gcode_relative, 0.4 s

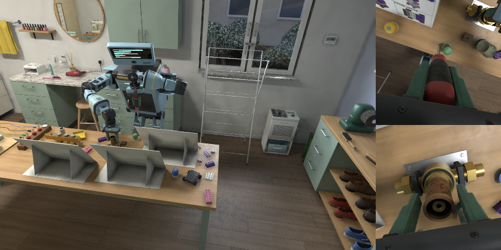R 545 -8 110, 0 -1 -100, 8 -100 1, 55. L 405 135 353, -1 0 -100, 21 -98 0, 29. Base. Camera 1727 797 1057, -84 -18 -52, -23 97 3

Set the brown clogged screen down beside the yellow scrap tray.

T1 G91 G1 X0.3 Y-0.3 Z-2.0 A0.0 B0.0 C0.0 S58.0
T2 G91 G1 X0.0 Y0.0 Z0.0 A0.0 B0.0 C0.0 S0.0
